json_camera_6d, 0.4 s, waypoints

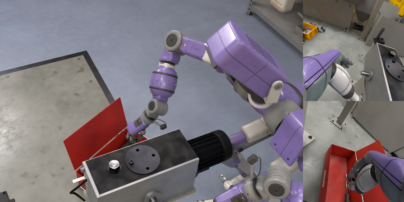R -69 179 1783, -1 58 82, -94 26 -20, 7, tips 15 36 124, 24 59 125, 6 57 125, -10 43 56. L 178 274 1168, -41 0 91, 69 -66 31, 96, tips 15 12 123, 21 -106 124, 4 -106 125, -13 -107 122. Camera 1690, 4 -70 -71
{"right": {"position": [-0.069, 0.179, 1.783], "rotation": [0.328, 0.773, -0.543, -0.944, 0.260, -0.201], "gripper": 0.007, "thumb": [0.015, 0.036, 0.124], "index": [0.024, 0.059, 0.125], "middle": [0.006, 0.057, 0.125], "ring": [-0.010, 0.043, 0.056]}, "left": {"position": [0.178, 0.274, 1.168], "rotation": [-0.598, -0.755, -0.268, 0.689, -0.655, 0.309], "gripper": 0.096, "thumb": [0.015, 0.012, 0.123], "index": [0.021, -0.106, 0.124], "middle": [0.004, -0.106, 0.125], "ring": [-0.013, -0.107, 0.122]}}

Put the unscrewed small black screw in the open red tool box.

{"right": {"position": [-0.052, 0.223, 1.925], "rotation": [0.179, 0.832, -0.525, -0.979, 0.202, -0.014], "gripper": 0.000, "thumb": [0.016, 0.047, 0.121], "index": [0.023, 0.051, 0.122], "middle": [0.006, 0.052, 0.122], "ring": [-0.010, 0.043, 0.056]}, "left": {"position": [0.178, 0.275, 1.168], "rotation": [-0.597, -0.756, -0.268, 0.689, -0.654, 0.311], "gripper": 0.096, "thumb": [0.015, 0.012, 0.123], "index": [0.021, -0.106, 0.124], "middle": [0.004, -0.106, 0.125], "ring": [-0.013, -0.107, 0.122]}}
